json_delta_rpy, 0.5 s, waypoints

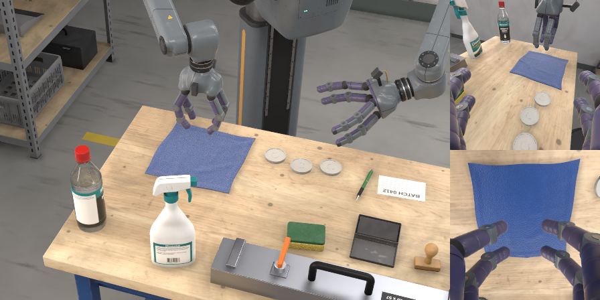R 317 -500 1029, 0 0 -100, 73 69 0, 47, tips 22 -33 176, 22 33 176, -22 33 176, -22 -33 176. L 521 -219 1097, -35 -87 -36, -93 37 0, 151, tips 22 88 176, 22 -88 176, -22 -88 176, -22 88 176. Camera 1713 -1195 2252, -67 37 -65, 47 88 2

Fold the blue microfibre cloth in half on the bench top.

{"right": {"position": {"x": -1.7, "y": 0.7, "z": -108.6}, "rotation": {"roll": 0.2, "pitch": -0.1, "yaw": 0.0}, "thumb": {"thumb_x": 0.0, "thumb_y": -0.2, "thumb_z": 0.1}, "index": {"index_x": 0.0, "index_y": -0.2, "index_z": -0.4}, "middle": {"middle_x": 0.0, "middle_y": 0.4, "middle_z": 0.0}, "ring": {"ring_x": 0.0, "ring_y": 0.1, "ring_z": 0.0}}, "left": {"position": {"x": -0.1, "y": -0.2, "z": 0.1}, "thumb": {"thumb_x": 0.0, "thumb_y": 0.4, "thumb_z": 0.2}, "index": {"index_x": 0.0, "index_y": 0.5, "index_z": 0.3}, "middle": {"middle_x": 0.0, "middle_y": -0.3, "middle_z": -0.1}, "ring": {"ring_x": 0.0, "ring_y": -0.5, "ring_z": 0.3}}}
